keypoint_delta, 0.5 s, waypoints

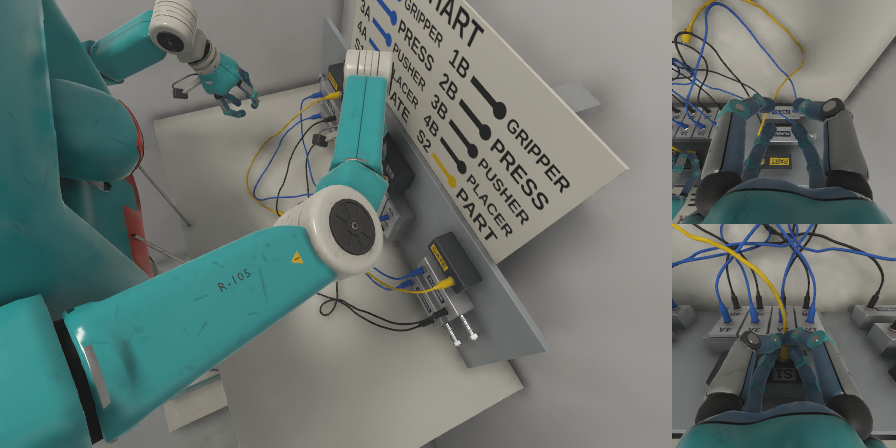R 102 555 449, 11 99 4, 36 -8 93, 7, tips 0 -5 121, 8 0 121, 0 15 123, -14 0 123. L -156 564 599, 39 90 17, -87 31 39, 30, tips 0 22 123, 22 0 123, 0 -22 123, -22 0 123. Base. Camera 764, 8 88 47, 100 -9 0

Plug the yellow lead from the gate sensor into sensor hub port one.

R499500500498500495501500503t500489502i507500500m500501499r498500498 L485499504531494468497499483t500494498i492500497m500509497r508500497
